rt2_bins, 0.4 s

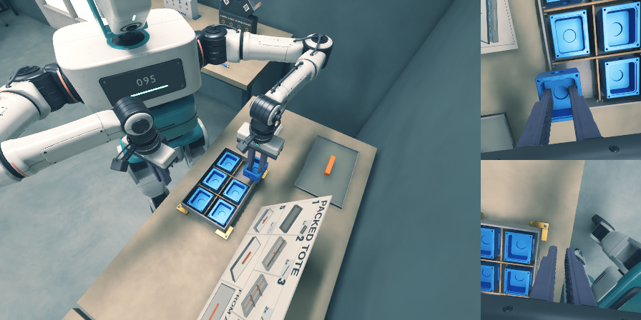R 306 -58 1027, 0 0 -100, -86 -51 0, 13. L 373 225 977, 1 1 -100, -86 -51 -1, 25. Base. Camera 694 -44 1629, -47 30 -83, 48 87 4

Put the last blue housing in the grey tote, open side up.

0 128 128 128 128 128 128 229 110 122 124 128 128 128 197 128 128 128
